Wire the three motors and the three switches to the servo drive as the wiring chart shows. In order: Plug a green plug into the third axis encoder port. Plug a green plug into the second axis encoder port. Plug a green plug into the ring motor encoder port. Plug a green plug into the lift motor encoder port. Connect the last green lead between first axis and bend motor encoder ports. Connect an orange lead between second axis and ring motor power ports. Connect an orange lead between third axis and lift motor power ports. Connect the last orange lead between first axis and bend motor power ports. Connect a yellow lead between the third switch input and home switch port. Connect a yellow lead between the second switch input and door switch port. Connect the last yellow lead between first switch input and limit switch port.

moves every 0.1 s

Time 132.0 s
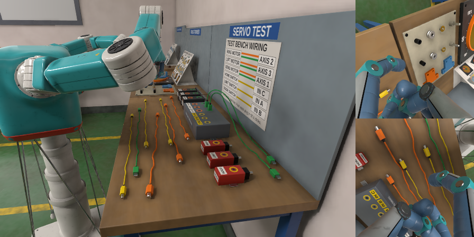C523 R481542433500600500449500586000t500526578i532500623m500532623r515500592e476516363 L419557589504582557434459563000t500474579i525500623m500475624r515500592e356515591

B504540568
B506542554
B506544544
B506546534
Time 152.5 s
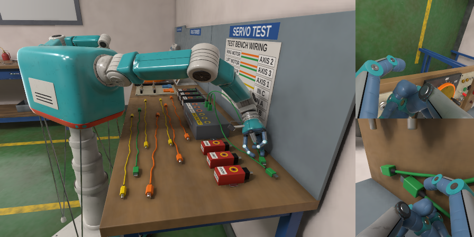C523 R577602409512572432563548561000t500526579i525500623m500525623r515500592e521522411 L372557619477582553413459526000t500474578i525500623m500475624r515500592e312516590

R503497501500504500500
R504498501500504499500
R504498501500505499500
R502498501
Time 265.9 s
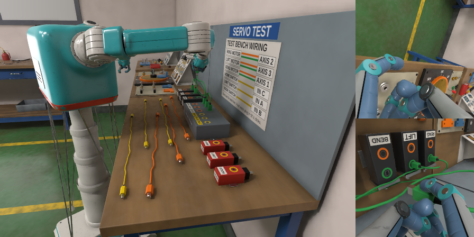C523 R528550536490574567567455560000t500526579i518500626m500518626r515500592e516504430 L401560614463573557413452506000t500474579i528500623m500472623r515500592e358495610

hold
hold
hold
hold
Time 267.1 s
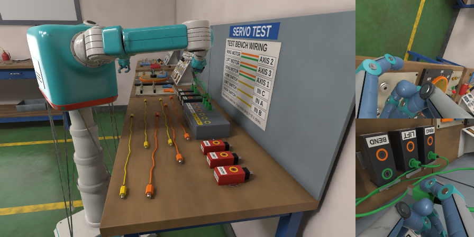C523 R526552536497573568571453553000t500526579i518500626m500518626r515500593e516503429 L401560614463573557413452506000t500474579i528500623m500472623r515500592e358495610

R491506502503511497500
R490508502503512497500
R489511502503512498500
R490513504503512498500
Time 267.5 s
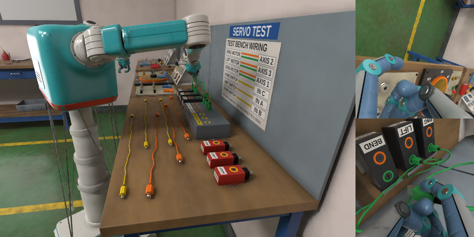C523 R522557538512570571577448538000t500526579i518500626m500518626r515500593e516500429 L401560614463573557413452506000t500474579i528500623m500472623r515500593e358495610

R492516505503509498500
R495517506502506498500e501514508
R498518505501502499500
R500518505500499500500
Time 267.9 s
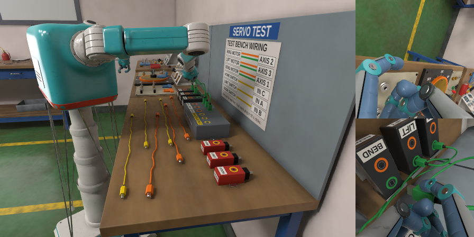C523 R521565540518568571578446532000t500526579i518500626m500518626r515500592e516505433 L401560614463573557413452506000t500474579i528500623m500472623r515500592e358495610

R501519505500498500500
R502519505500497500500
R505518504500494500500
R507516503500492500500
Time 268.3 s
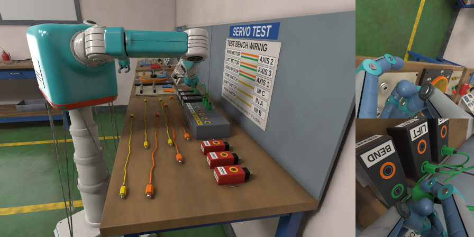C523 R523574543513568572576446537000t500526579i518500626m500518626r515500593e516510436 L401560614463573557413452506000t500474578i528500623m500472623r515500593e358495610

R508511502501492500500
R510505501501491500500
R512502502501491500500
R515502503501491499500
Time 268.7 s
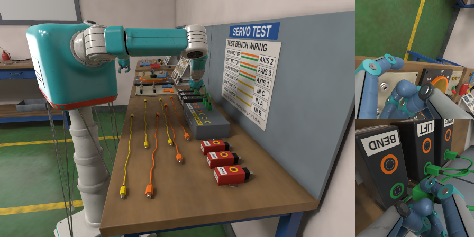C523 R527577544503567574570446546000t500526579i518500626m500518626r515500592e515508440 L401560614463573557413452506000t500474579i528500623m500472623r515500592e358495610

R515505502500490499500
R512507501501489500500
R509509502501490500500
R506509502501493500500
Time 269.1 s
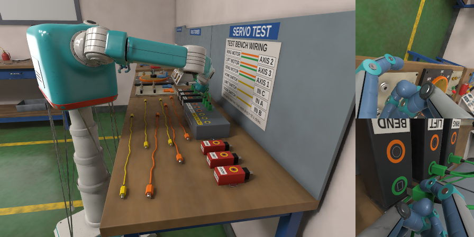C523 R532581545493567574564446555000t500526579i518500626m500518626r515500593e514523440 L401560614463573557413452506000t500474579i528500623m500472623r515500592e358495610

R504507502500496500500
R501504500500498499500
hold
hold
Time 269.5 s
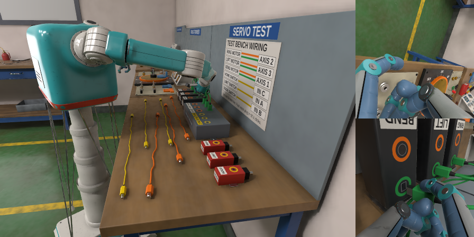C523 R533584545491566574561445557000t500526579i518500626m500518626r515500593e513527441 L401560614463573557413452506000t500474579i528500623m500472623r515500593e358495610

hold
hold
hold
R499498500
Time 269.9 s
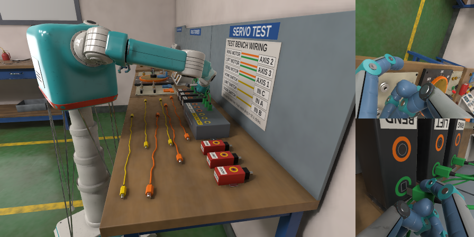C523 R533584545491567574561445557000t500526579i518500626m500518626r515500592e513527441 L401560614463573557413452506000t500474579i528500623m500472623r515500592e358495610

hold
hold
hold
hold
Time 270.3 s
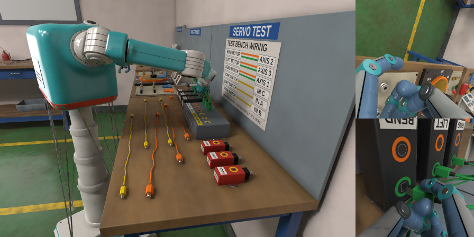C523 R533584545491566574561445557000t500526579i518500626m500518626r515500593e513527441 L401560614463573557413452506000t500474578i528500623m500472623r515500593e358495610

hold
hold
hold
hold
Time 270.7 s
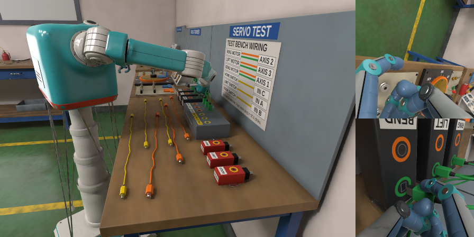C523 R533584545491566574561445557000t500526579i518500626m500518626r515500592e513527441 L401560614463573557413452506000t500474579i528500623m500472623r515500592e358495610

hold
hold
hold
hold
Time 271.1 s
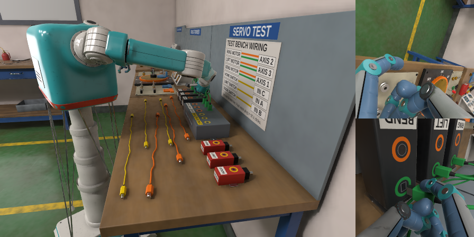C523 R533584545491566574561445557000t500526579i518500626m500518626r515500593e513527441 L401560614463573557413452506000t500474579i528500623m500472623r515500592e358495610

hold
R500499499501500501500
R500500499502500501500
R499501499
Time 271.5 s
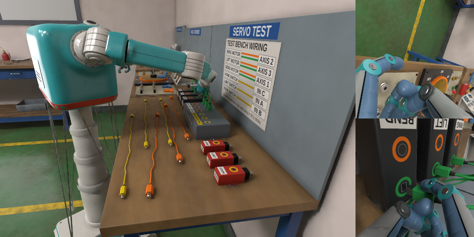C523 R533584545490565575562445556000t500526579i518500626m500518626r515500593e513528441 L401560614463573557413452506000t500474578i528500623m500472623r515500593e358495610

R499501499501500500500
R499500499502500500500
R499499498502500500500
R499499498
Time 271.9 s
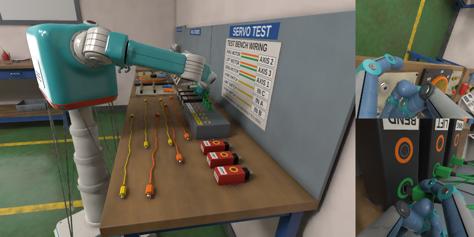C523 R533585545490564576562444555000t500526579i518500626m500518626r515500592e513530440 L401560614463573557413452506000t500474579i528500623m500472623r515500592e358495610

R499499499501500500500
hold
hold
hold
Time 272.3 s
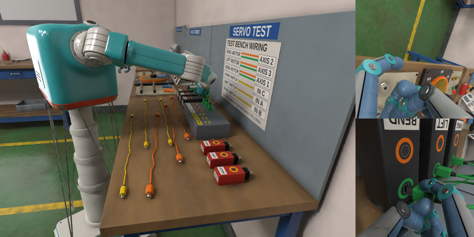C523 R533585545490563577562443555000t500526579i518500626m500518626r515500593e513530439 L401560614463573557413452506000t500474578i528500623m500472623r515500593e358495610

hold
hold
hold
hold
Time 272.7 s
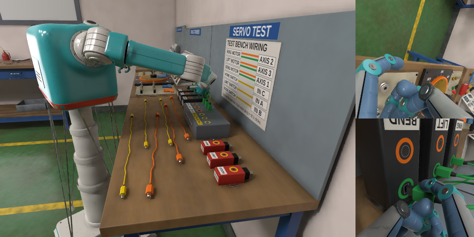C523 R533585545490563577562443555000t500526579i518500626m500518626r515500592e513530440 L401560614463573557413452506000t500474579i528500623m500472623r515500592e358495610

hold
hold
hold
hold
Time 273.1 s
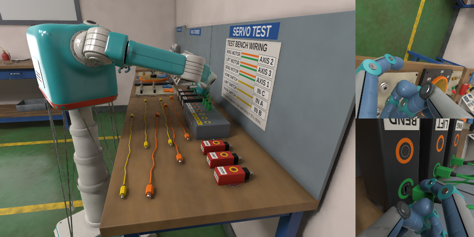C523 R533585545490563577562443555000t500526579i518500626m500518626r515500593e513530440 L401560614463573557413452506000t500474579i528500623m500472623r515500592e358495610

hold
hold
hold
hold
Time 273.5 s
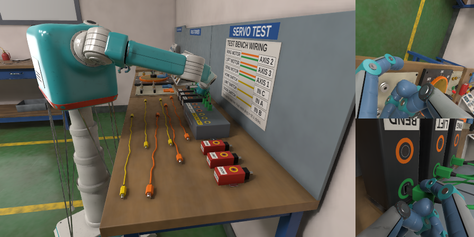C523 R533585545490563577562443555000t500526579i518500626m500518626r515500593e513530440 L401560614463573557413452506000t500474578i528500623m500472623r515500593e358495610

hold
hold
hold
hold
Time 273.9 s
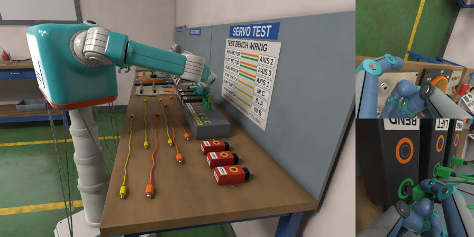C523 R533585545490563577562443555000t500526579i518500626m500518626r515500592e513530439 L401560614463573557413452506000t500474579i528500623m500472623r515500592e358495610

hold
hold
hold
hold
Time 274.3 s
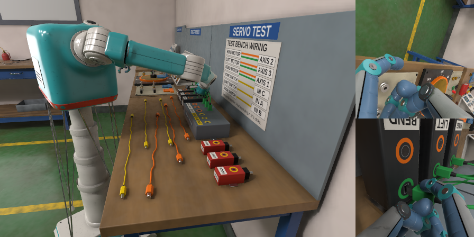C523 R533585545490563577562443555000t500526579i518500626m500518626r515500593e513530439 L401560614463573557413452506000t500474578i528500623m500472623r515500593e358495610

hold
hold
hold
hold
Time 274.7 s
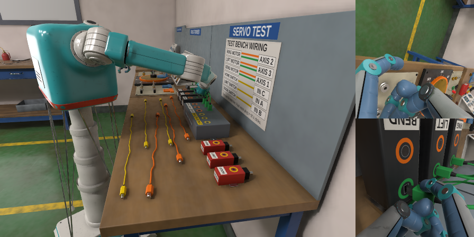C523 R533585545490563577562443555000t500526579i518500626m500518626r515500592e513530440 L401560614463573557413452506000t500474579i528500623m500472623r515500592e358495610

hold
hold
hold
hold
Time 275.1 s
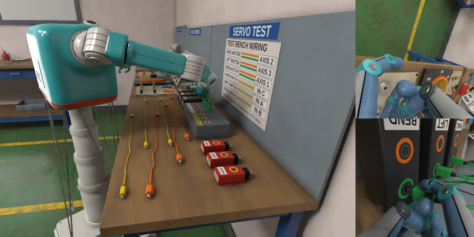C523 R533585545490563577562443555000t500526579i518500626m500518626r515500593e513530440 L401560614463573557413452506000t500474579i528500623m500472623r515500592e358495610

hold
hold
hold
hold
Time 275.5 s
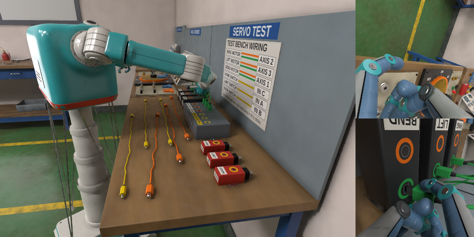C523 R533585545490563577562443555000t500526579i518500626m500518626r515500593e513530440 L401560614463573557413452506000t500474579i528500623m500472623r515500593e358495610

hold
hold
hold
hold
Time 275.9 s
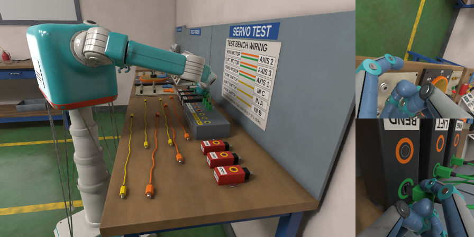C523 R533585545490563577562443555000t500526579i518500626m500518626r515500592e513530440 L401560614463573557413452506000t500474579i528500623m500472623r515500592e358495610

hold
hold
hold
hold
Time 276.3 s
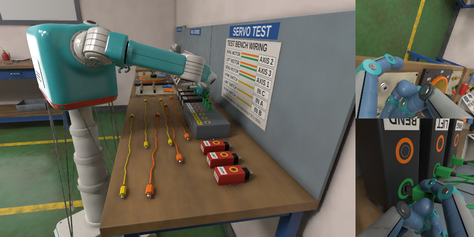C523 R533585545490563577562443555000t500526579i518500626m500518626r515500593e513530440 L401560614463573557413452506000t500474578i528500623m500472623r515500593e358495610

hold
hold
hold
hold
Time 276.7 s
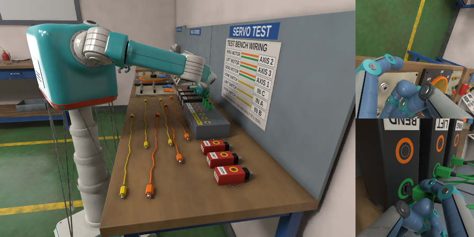C523 R533585545490563577562443555000t500526579i518500626m500518626r515500592e513530440 L401560614463573557413452506000t500474579i528500623m500472623r515500592e358495610

hold
hold
hold
hold
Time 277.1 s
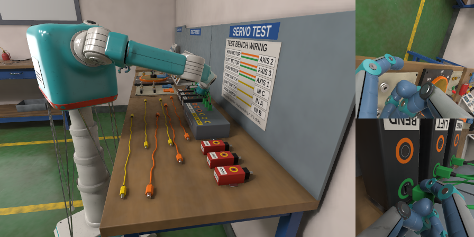C523 R533585545490563577562443555000t500526579i518500626m500518626r515500593e513530440 L401560614463573557413452506000t500474579i528500623m500472623r515500592e358495610

hold
hold
hold
hold
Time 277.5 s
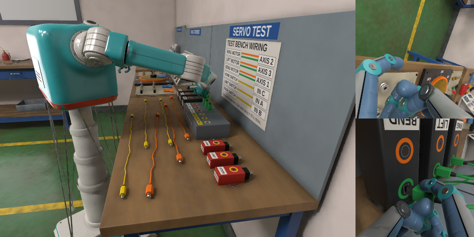C523 R533585545490563577562443555000t500526579i518500626m500518626r515500593e513530440 L401560614463573557413452506000t500474578i528500623m500472623r515500593e358495610

R499499499
hold
R499499499
R499499500
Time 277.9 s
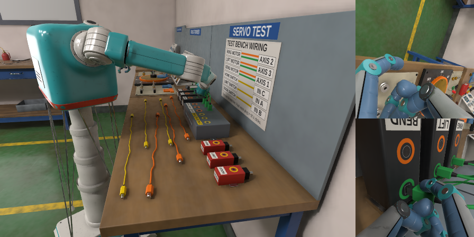C523 R533586545490563577562443555000t500526579i518500626m500518626r515500592e513530439 L401560614463573557413452506000t500474579i528500623m500472623r515500592e358495610

R499499500
R499499499
R500500499
hold
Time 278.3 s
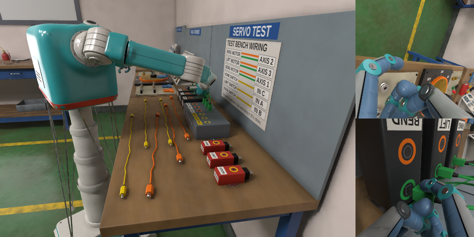C523 R533586545490563577562443555000t500526579i518500626m500518626r515500593e512531440 L401560614463573557413452506000t500474578i528500623m500472623r515500592e358495610

R499499499
hold
R500500498
hold
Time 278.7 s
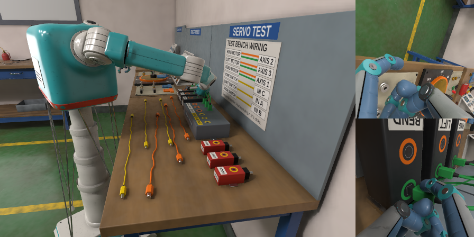C523 R533587545490563577562443555000t500526579i518500626m500518626r515500592e512531439 L401560614463573557413452506000t500474579i528500623m500472623r515500592e358495610

R499500499
R499500499
hold
R500501498
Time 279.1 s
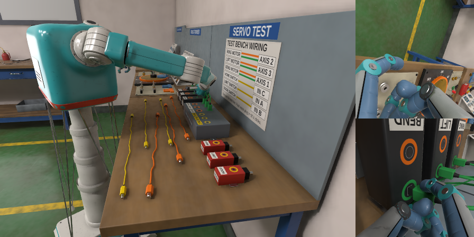C523 R533587545490563577562443555000t500526579i518500626m500518626r515500593e512531439 L401560614463573557413452506000t500474579i528500623m500472623r515500592e358495610

hold
hold
R499501499
hold
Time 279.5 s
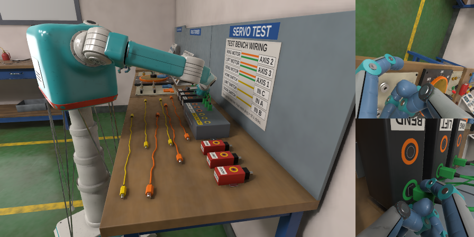C523 R533587545490563577562443554000t500526579i518500626m500518626r515500593e512532439 L401560614463573557413452506000t500474578i528500623m500472623r515500593e358495610

R500502498
hold
hold
R499501499
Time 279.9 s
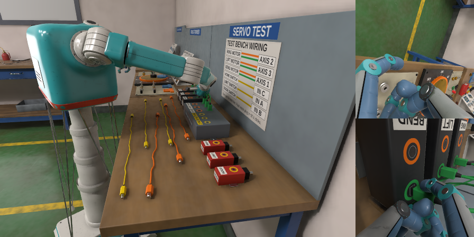C523 R533588544490563577562443555000t500526579i518500626m500518626r515500592e512532439 L401560614463573557413452506000t500474579i528500623m500472623r515500592e358495610

hold
R499502499
hold
hold
R500499499
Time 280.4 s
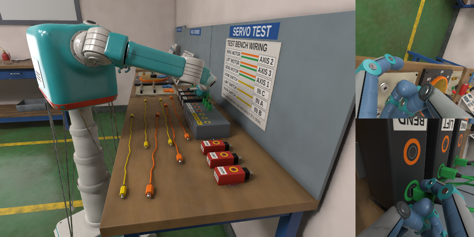C523 R533588545490563577562443554000t500526579i518500626m500518626r515500593e512532439 L401560614463573557413452505000t500474578i528500623m500472623r515500593e358495610

hold
hold
hold
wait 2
Ri508500500m500508500
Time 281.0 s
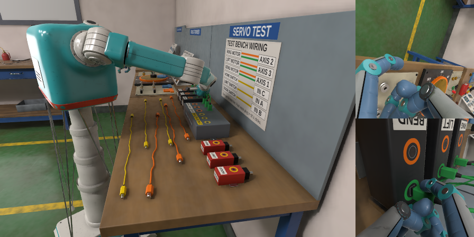C523 R533588544490563577562443555000t500526579i519500626m500519626r515500593e512532439 L401560614463573557413452505000t500474579i528500623m500472623r515500592e358495610

Ri507500500m500507500
Ri507500500
Ri506500500m500506500
Ri502500499m500502499
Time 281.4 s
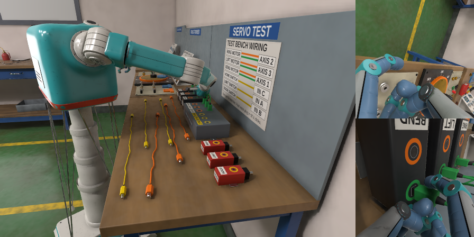C523 R533588544490563577562444555000t500526579i527500626m500526626r515500593e512532439 L401560614463573557413452506000t500474578i528500623m500472623r515500593e358495610

Ri500500498m500501498
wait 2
Ri501500499
hold
Rm500500499
hold
R499497499
R499495499
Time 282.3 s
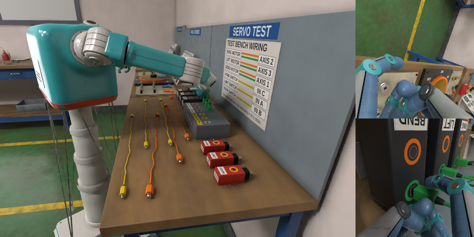C523 R533588544490563577562443555000t500526579i527500623m500526623r515500593e512532439 L401560614463573557413452506000t500474578i528500623m500472623r515500592e358495610

R500493499
R500491500
R499489500
R499488500
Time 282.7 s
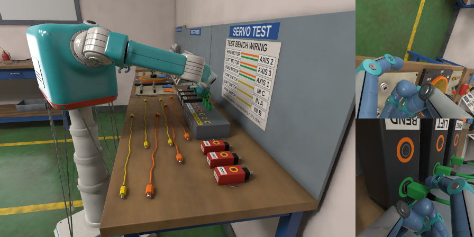C523 R533584544490563577562443555000t500526579i527500623m500526623r515500592e513530439 L401560614463573557413452506000t500474579i528500623m500472623r515500592e358495610

R499489500
R500492500
R500495501
R500496501
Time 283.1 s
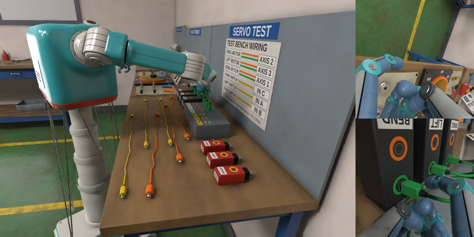C523 R533582545490563577562443555000t500526578i527500623m500526623r515500593e513529439 L401560614463573557413452505000t500474579i528500623m500472623r515500592e358495610

hold
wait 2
Ri492500500m500493501
Ri494500501m500494501
Ri494500501m500494501
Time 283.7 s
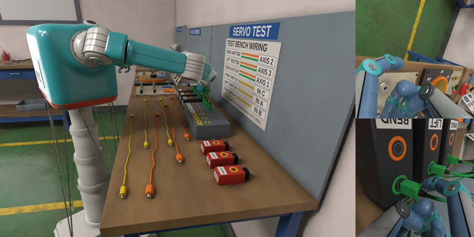C523 R533582545490563577562443554000t500526579i522500624m500521624r515500592e513529439 L401560614463573557413452506000t500474579i528500623m500472623r515500592e358495610

Ri492500500m500492500
Ri491500499m500491499
Ri490500498m500490498
Ri490500497m500490497
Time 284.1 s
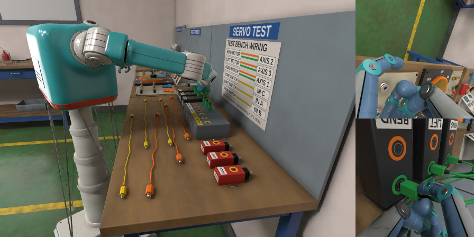C523 R533582545490563577562443554000t500526579i513500624m500514624r515500593e513529439 L401560614463573557413452506000t500474579i528500623m500472623r515500592e358495610

Ri489500496m500490497
R499498499i488500495m500489496
Ri487500493
hold
hold
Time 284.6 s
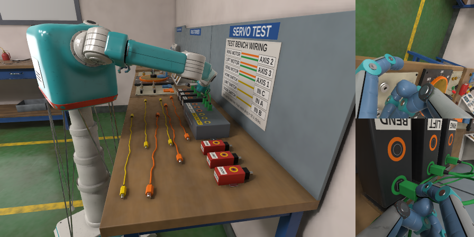C523 R533582545490563577562443554000t500525579i511500623m500513624r515500593e513529439 L401560614463573557413452505000t500474579i528500623m500472623r515500592e358495610

Ri489500494
R500500499
R500501499
R500502500
hold
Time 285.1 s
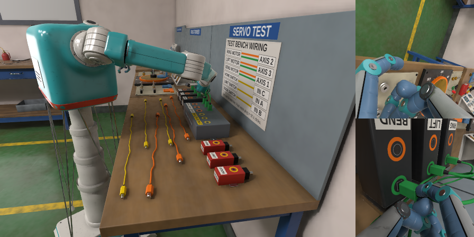C523 R533582545490563577562443554000t500525579i511500623m500512624r515500593e513529439 L401560614463573557413452505000t500474579i528500623m500472623r515500592e358495610

R501503499
R501504499
R500504499
R500505499r503500492 L500499500
hold
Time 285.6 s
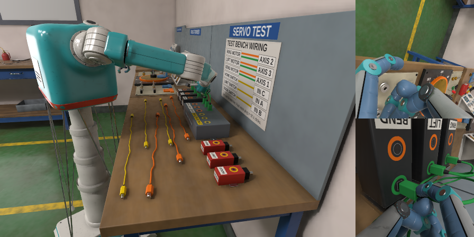C523 R533582545490562578562443554000t500525579i512500623m500512624r515500593e513529439 L401560614463573557413452505000t500474579i528500623m500472623r515500592e358495610

R499506499
Rr503500492
R500507499r503500492
R500508499
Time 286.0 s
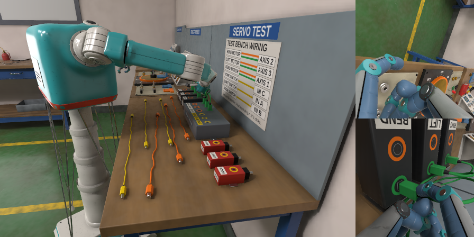C523 R533582545490562578562443554000t500525579i512500623m500512624r515500593e513530439 L400560614463573557413452505000t500474579i528500623m500472623r515500592e358495610

hold
R499509499
R499509499
R499509499
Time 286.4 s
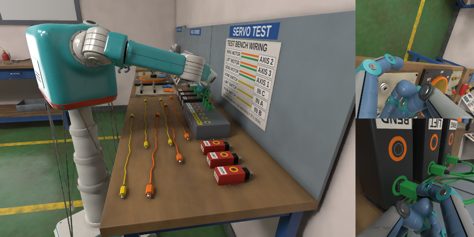C523 R533583545490562578562442554000t500525579i512500623m500513624r515500593e513530439 L400560614463573557412452505000t500474578i528500623m500472623r515500593e358495610

R499510499
hold
R499511499
hold
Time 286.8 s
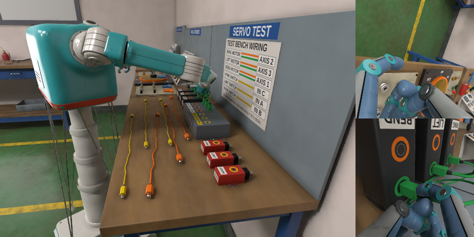C523 R533584545490562578562443554000t500525579i512500623m500513624r515500592e513531439 L400560614463573557413452505000t500474579i528500623m500472623r515500592e358495610

R499509499
hold
R499510500
R499511500
